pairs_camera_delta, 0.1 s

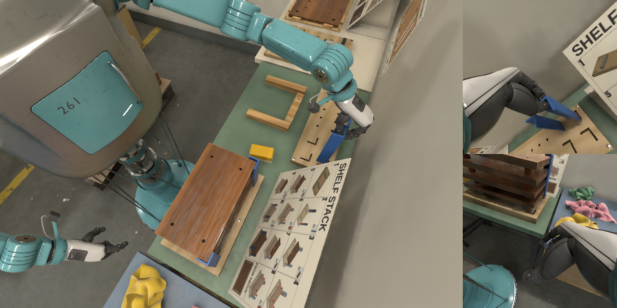R -373 262 740, 17 -5 98, 87 47 -13, 49, tips 15 4 124, 15 92 126, 6 43 72. L 320 -58 661, 6 45 89, -89 -37 25, 0, tips 16 -38 124, 22 -53 125, 4 -53 126. Base. Camera 808, -6 -45 -89

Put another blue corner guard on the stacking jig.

R: position x=+0 y=+0 z=+0 grip=-1 thumb thumb_x=+0 thumb_y=+0 thumb_z=+0 index index_x=+0 index_y=+0 index_z=+0 middle middle_x=+0 middle_y=+0 middle_z=+0 | L: position x=-7 y=-5 z=-1 rotation rx=+0.0 ry=-0.2 rz=+0.2 grip=-1 thumb thumb_x=+1 thumb_y=-10 thumb_z=-3 index index_x=-1 index_y=+6 index_z=-2 middle middle_x=+1 middle_y=+4 middle_z=-2
